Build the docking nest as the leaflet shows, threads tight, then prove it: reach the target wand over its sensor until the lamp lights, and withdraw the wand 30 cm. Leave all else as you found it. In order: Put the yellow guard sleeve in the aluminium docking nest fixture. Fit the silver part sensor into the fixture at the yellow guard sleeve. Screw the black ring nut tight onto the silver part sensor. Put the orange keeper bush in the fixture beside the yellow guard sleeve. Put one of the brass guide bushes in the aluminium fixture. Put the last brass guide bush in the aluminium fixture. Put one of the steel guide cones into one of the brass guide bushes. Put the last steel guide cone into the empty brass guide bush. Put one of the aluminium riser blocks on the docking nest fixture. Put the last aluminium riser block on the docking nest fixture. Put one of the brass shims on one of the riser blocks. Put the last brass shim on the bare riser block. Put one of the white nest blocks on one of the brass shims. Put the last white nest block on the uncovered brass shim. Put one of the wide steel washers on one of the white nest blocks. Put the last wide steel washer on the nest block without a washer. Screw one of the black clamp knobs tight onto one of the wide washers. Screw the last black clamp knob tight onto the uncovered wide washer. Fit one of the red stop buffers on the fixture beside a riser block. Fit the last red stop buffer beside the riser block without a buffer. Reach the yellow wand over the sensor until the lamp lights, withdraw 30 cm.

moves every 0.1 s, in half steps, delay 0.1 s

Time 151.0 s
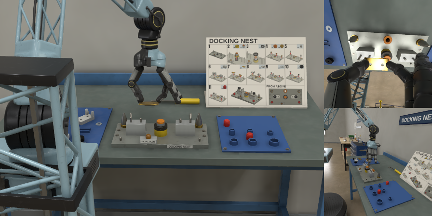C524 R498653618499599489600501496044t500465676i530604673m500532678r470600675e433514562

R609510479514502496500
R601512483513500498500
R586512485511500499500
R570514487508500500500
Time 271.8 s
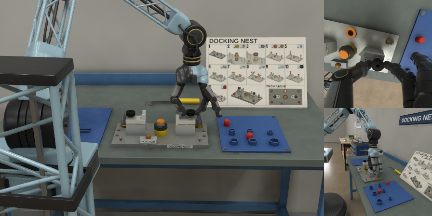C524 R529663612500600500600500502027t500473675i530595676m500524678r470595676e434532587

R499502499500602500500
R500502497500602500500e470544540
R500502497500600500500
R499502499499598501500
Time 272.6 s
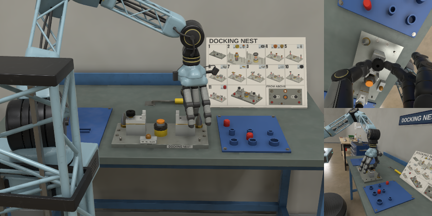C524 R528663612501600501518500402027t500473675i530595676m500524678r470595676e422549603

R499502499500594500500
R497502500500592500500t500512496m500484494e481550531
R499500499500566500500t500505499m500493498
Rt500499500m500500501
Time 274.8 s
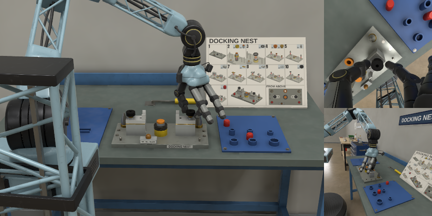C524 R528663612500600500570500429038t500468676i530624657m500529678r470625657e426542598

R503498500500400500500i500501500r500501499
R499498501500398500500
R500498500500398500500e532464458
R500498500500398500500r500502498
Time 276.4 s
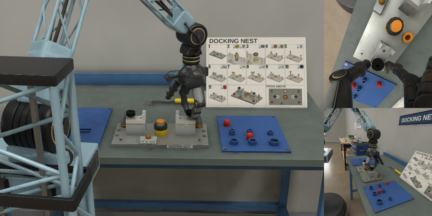C524 R528663612501600500451500587038t500468676i530625657m500529678r470623659e452520567

R499500499499398501500e525492474
R500500500499398501500
R500500500500398500500
R501500499501400501500t500501500m500499500r500502498
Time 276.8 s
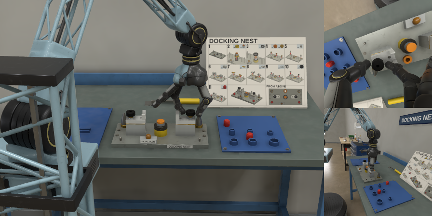C524 R528663612500600499405501533038t500468676i530625657m500529678r470623659e457518561

R499500499501400501500t500505500m500495500e524494476
R500500500500398500500
R500498500500420500500t500505500m500495500
R501498499500460500500t500503499i500499501m500495498r500502498
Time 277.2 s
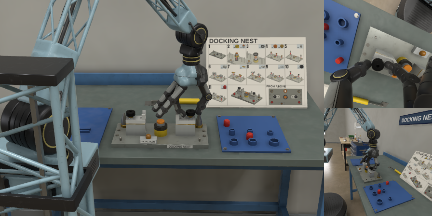C524 R528663612500600500407500463032t500471676i530625657m500526678r470622659e463517556

R500500500500508500500t500508498i500496503m500488496r500499501e509500490
R499500501500548500500t500512496i500492507m500481493r500495504
R500500500500572500500t500512496i500492506m500481493r500492506
R499500501500584500500t500513496i500492506m500480493r500491507
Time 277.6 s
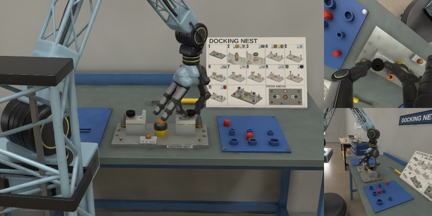C524 R529663612500600500409500459028t500473676i530621660m500524678r470620661e465517554

R499498501500594500500i500492506r500492506
R499500501500600500500i500492505r500492505
R500500503500602500500t500512496i500492505m500481494
R501498501501602499500i500492505m500482494r500495503
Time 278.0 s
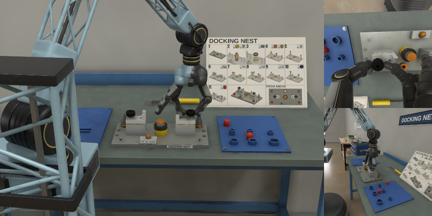C524 R528663612500600500405500530027t500473676i530610668m500524678r470608670e459518559

R501500501501602499500i500492505r500493504e469506532
R501500501500602500500t500511496i500492505r500493504
R501500501500602500500m500483494r500495503
R501500501500602500500t500511497m500484495r500497501
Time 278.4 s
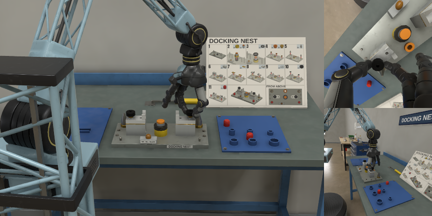C524 R528663612500600500448500585027t500473676i530601674m500524678r470601674e454519565

R501500501500602500500r500498501
R501500501500602500500e468516536
R503500500499602499500r500497501
R503500500499602499500t500510497m500485495r500498501
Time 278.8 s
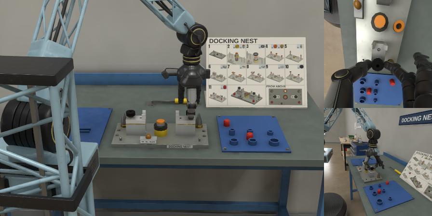C524 R528663612500600501508499600027t500473676i530599675m500524678r470599675e449521570

R503500500500602500500m500486495r500498501
R501500499500602500500t500509497m500487496r500498501e467522537
R501500499500602500500m500488496
R501500499500602500500r500499500
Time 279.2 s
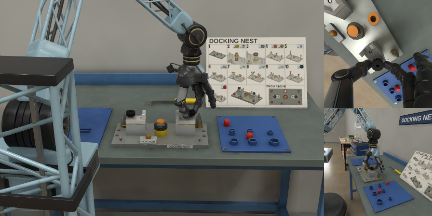C524 R529663612500600501572500570027t500473676i530599675m500524678r470596676e443525577

R503500497500602500500r500499500e466528542
R500500497500602500500
R500500497500602500500
R500500497500602500500e466536542
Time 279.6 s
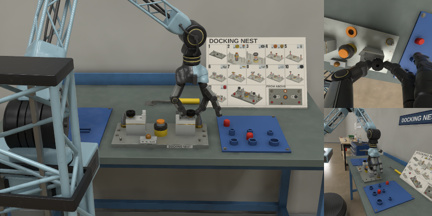C524 R529663612500600501600500505028t500473676i530599675m500524678r470595676e436530585

R500500497500602500500t500510497m500486495
R500500497500602500500
R500500497500602500500e469544544
R500500497499600501500
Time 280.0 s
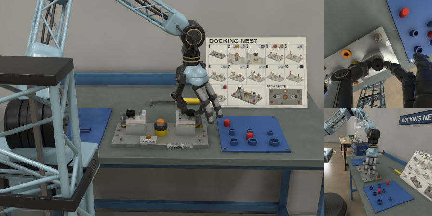C524 R529663612501600501573500431028t500473676i530599675m500524678r470594676e428539595

R499500499499598501500
R499500499500598500500t500511497m500485495e472548537
R499500499500598500500
R499500499500596500500
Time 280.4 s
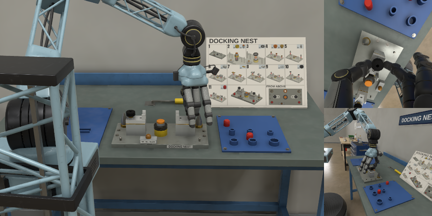C524 R529663612500600500520500402027t500473676i530599675m500523678r470595676e423546601

R499500499500596500500t500510497e478548534
R499500499500584500500t500507498m500490497
R497500500500550500500t500502499m500498499
R499498499t500499500m500501500
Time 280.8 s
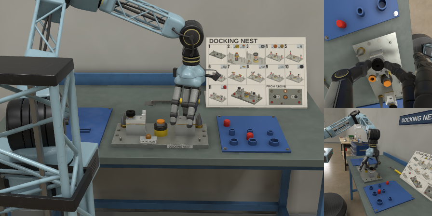C524 R528663612501600500456500410028t500473676i530599675m500524678r470595676e419556607

hold
Rm500501500
Rt500499500m500501500
R500500500500500500500t500497500m500504500
Rt500496500
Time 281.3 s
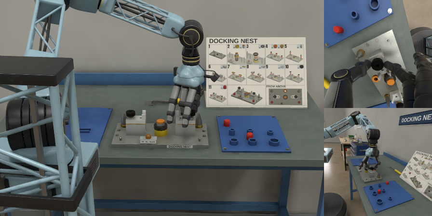C524 R528663612500600500450501414032t500471676i530599675m500525678r470595676e418556608

hold
Rt500499500i500512493m500502500r500514493
R501500499500474500500i500515491r500520489
R501500499500438500500i500515490r500523485e512474484
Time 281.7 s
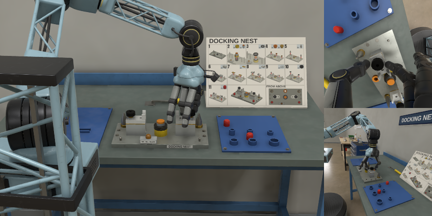C524 R528663612500600500450501414038t500467676i530601674m500529678r470597675e418556608

R501500499500414500500i500512491r500515489
R500500500500404500500i500510492r500511491
R500500500500402500500i500510492r500507494e522454466
R501498499500402500500r500505496
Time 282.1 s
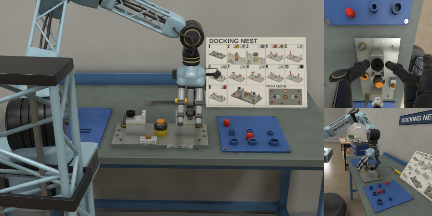C524 R528663612500600500500500400039t500467676i530618663m500530678r470619661e422549603

R501500501500402500500
R501498501500402500500i500501499
R500498500500402500500e525462463
R499498501500402500500
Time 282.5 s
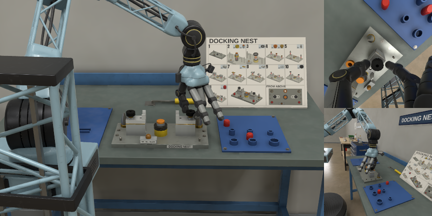C524 R529663612500600500564500423039t500467676i530625657m500530678r470625657e428540596

R499500501500400500500
R503500500501398499500i500502498
R501500499500398500500e532466461
R500498500500398500500
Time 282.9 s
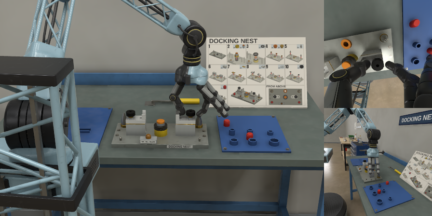C524 R529663612500600500599500483038t500468676i530623659m500530678r470625657e434532587

R499498501500398500500
R500500500500398500500i500503497e532474461
R500500500500398500500
R499500501500398500500
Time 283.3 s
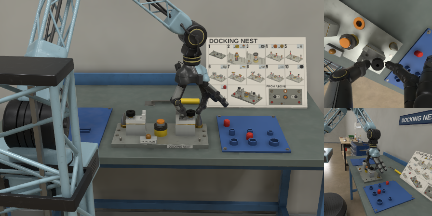C524 R529663612500600500585500552038t500468676i530623659m500530678r470625657e441526580

R500498500500398500500
R500498500500398500500e529482467
R499500501500398500500
R499500501500398500500
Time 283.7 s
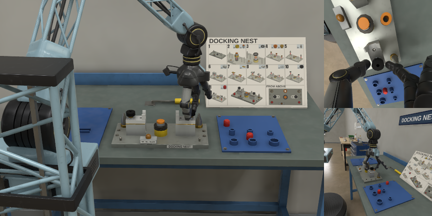C524 R529663612500600500529500596038t500468676i530622659m500530678r470625657e447522572

R500500497500398500500
R501498499500400500500e527490470
R499500499500400500500
R499500501500398500500
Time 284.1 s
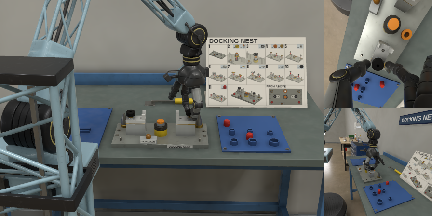C524 R529663612500600500459500591038t500468676i530622659m500530678r470625657e453519566

R500498500500398500500
R501498499499398501500e525494474
R499500499499398501500
R499502499501398501500
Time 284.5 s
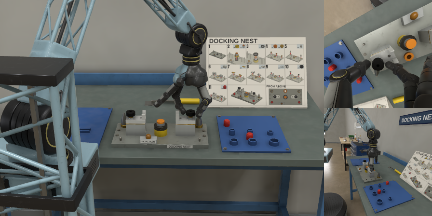C524 R529663612501600500409501542038t500468676i530622659m500529678r470625657e459518560

R501500499501398501500t500503500i500502498m500497500
R501498499500398500500t500506500m500495500e523496477
R499498501500404500500
R497500500500440500500t500502500m500498500
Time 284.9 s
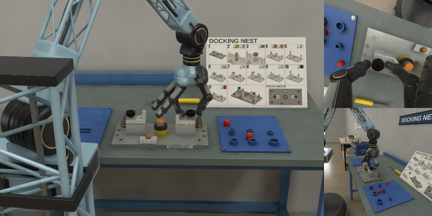C524 R529663612500600500404500471034t500470676i530622660m500527678r470625657e464517555

R500500497500484500500t500506498i500501499m500492498r500497503e513500488
R500500500500530500500t500511496i500498502m500485495r500493506
R500500500500562500500t500514495i500494505m500480493r500493506
R499500501500578500500i500492506r500492506
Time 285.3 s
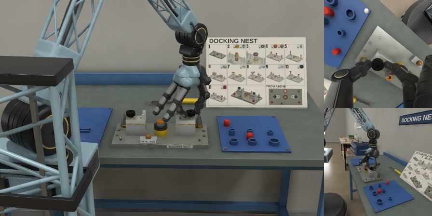C524 R528663612500600500412500453028t500472676i530620661m500524678r470622659e467517552

R499500501500588500500t500514496i500491506m500480493r500492506
R500500500500598500500i500493505m500481493r500492506
R500500500500602500500t500513496i500492505r500492505
R500500500500602500500i500492505m500482494r500492505
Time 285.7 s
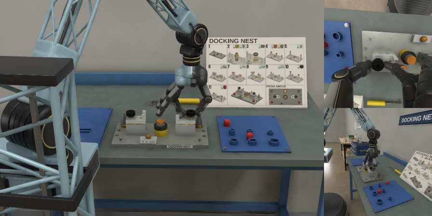C524 R528663612500600500401500512027t500473676i530611668m500524678r470613666e463517556

R500500500500602500500t500512496m500483494r500492505
R501500501500602500500i500495503r500492505
R501500501499602499500t500511497i500496502m500484495r500492504
R501500501499602499500r500495502
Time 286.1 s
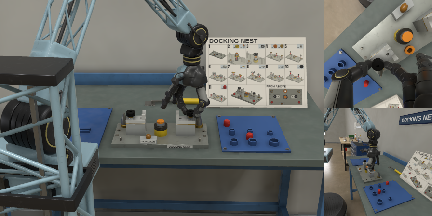C524 R528663612499600500433500574027t500473676i530603673m500524678r470603672e458518561

R501500501499602499500e468510533
R501500501501602499500t500511497i500497501m500485495r500496502
R501500501501602499500t500510497
R501500499500602500500t500510497i500497501m500487496e468514536
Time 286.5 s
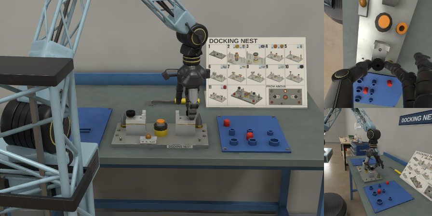C524 R528663612500600500499500600027t500473676i530599674m500524678r470598675e452520567

R503500500500602500500t500509497i500497501
R503500500500602500500i500497501m500488496
R501500499500602500500m500489496
R501500499500602500500t500509497
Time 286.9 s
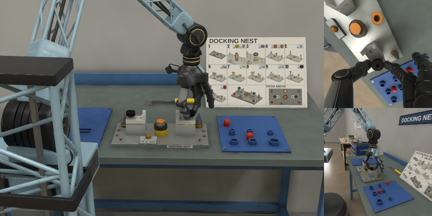C524 R529663612500600501565499576028t500473676i530595676m500524678r470595677e446523574

R501500499500602500500e464526540
R501500499500602500500
R501502499500602500500t500510497m500487496
R500500497500602500500m500486496
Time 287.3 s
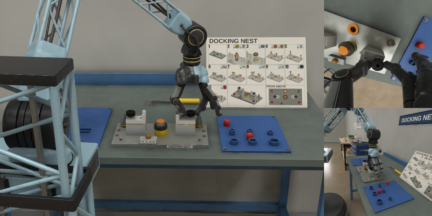C524 R529663612500600501599500514028t500473676i530594676m500524678r470595677e439527581

R500500497500604500500t500511497m500485495e464534543
R500500497500602500500
R500500497500602500500m500486495
R500500497499600501500t500510497m500487496
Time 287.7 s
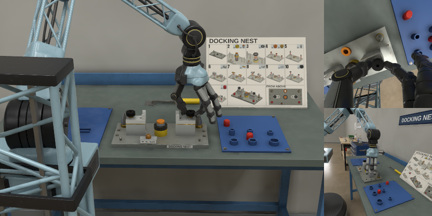C524 R529663612501600501584500445027t500473676i530594676m500524678r470595677e432534589

R500502497499600501500e467546546
R499502499500598500500t500509497m500488496
R499500499500598500500m500489496
R499500499500598500500e472548537
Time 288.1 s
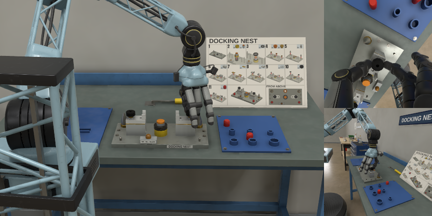C524 R529663612500600501529500404028t500473676i530594676m500524678r470595677e426542597

R499502499500598500500m500488496
R499500499500594500500m500489496
R499500499499566501500t500503499m500495499
R499498499499530501500t500499500m500500501
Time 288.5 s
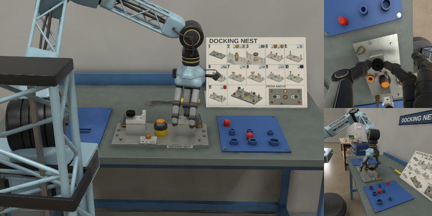C524 R528663612501600501455501411028t500473676i530594676m500524678r470595677e420552605

R499498499500506500500m500501500
Rt500499500
R500500500m500501499
Rt500498500m500503500
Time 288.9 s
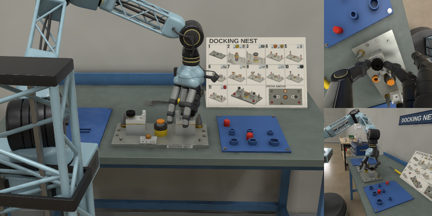C524 R528663612500600500450501414031t500470676i530594676m500525678r470595677e420552605

Rt500496500m500504500
hold
R500500500500486500500t500498500i500509496r500509496e500498500
R500500500500452500500i500519490r500517491
R500502500500420500500t500501499i500520489m500501500r500518489
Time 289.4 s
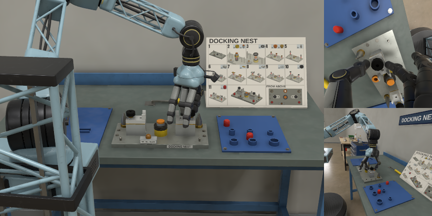C524 R528663612500600500452500412038t500467676i530596676m500529678r470596676e420552605

R501500499500404500500i500516489r500514490e524456467
R501500499500400500500i500512491r500512491
R501500501500400500500i500509492r500512491
R501498501500402500500i500507494r500509493e528458463
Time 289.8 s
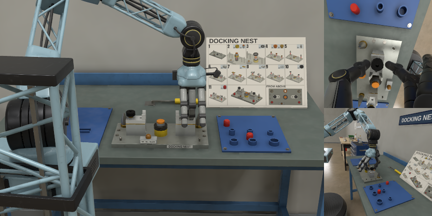C524 R528664612500600500512500401038t500468676i530617663m500529678r470615664e425544599

R501498499500402500500
R499500501500400500500i500505496
R500498500500400500500r500502498e530462460
R501498501500398500500
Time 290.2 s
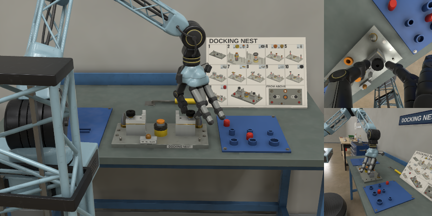C524 R529664612500600500573500432038t500468675i530621660m500530678r470622659e431536591

R499500501500398500500i500501499
R500500500500398500500
R500498500500398500500e532472461
R500498500500398500500
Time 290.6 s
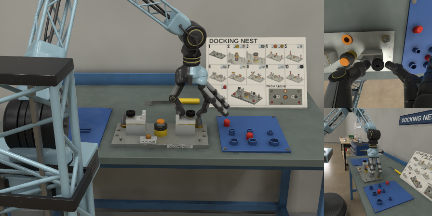C524 R529664612500600500600500506038t500468675i530625657m500530678r470622659e439527581

R500500500500398500500
R500500500500398500500t500499501e532480464
R500500500500398500500
R499500501500398500500
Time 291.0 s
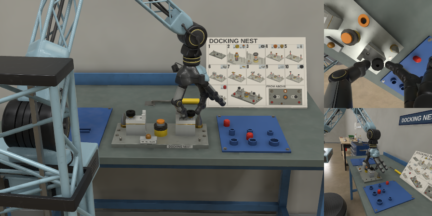C524 R529664612500600500577500564038t500468675i530625657m500530678r470622659e444524576

R500498500500398500500
R500498500500398500500e529486470
R500500500500398500500
R499500499499398501500
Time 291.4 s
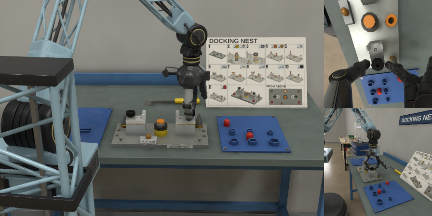C524 R529664612501600500515500599039t500467676i530625657m500530678r470622659e451521569

R499500499499398501500
R500498500500398500500
R500500500501398501500e524494473
R501500499501398501500
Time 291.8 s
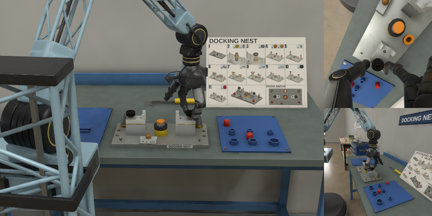C524 R528664612500600500446501584039t500467676i530625657m500530678r470622659e457518562

R499500499500398500500
R500498500500398500500
R499500499500398500500m500502501
R500500500500398500500t500503500m500499501
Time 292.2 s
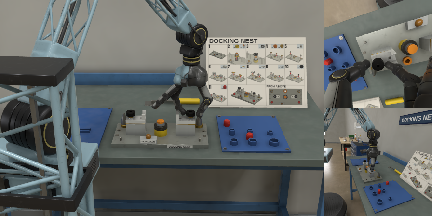C524 R528663612500600500404500528038t500467676i530625657m500529678r470622659e462517557

R499500499500398500500t500506500m500496500
R499500499500402500500m500495500
R500500500500432500500t500501499m500498499
R500500500500474500500t500504498i500497502m500494498r500501499
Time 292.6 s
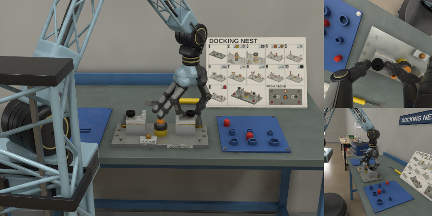C524 R528663612501600500409500458032t500471676i530625657m500526678r470622659e467517551

R500500500500522500500t500509497i500494505m500486495r500498502e505500497
R499500501501558501500t500513496i500493506m500480493r500493505
R500500500501576501500i500492506m500482494r500491507
R499500501500586500500t500513496i500492506m500481494r500492506
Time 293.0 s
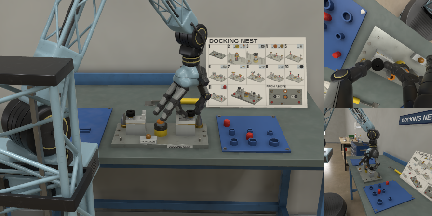C524 R528664612500600500407500462028t500473675i530620661m500524677r470619662e469517551

R500500500500596500500i500492506r500496503
R500500500500602500500i500492505m500482494r500499501
R501500501500602500500i500492505
R500500503499602499500i500492505r500499500e469504532
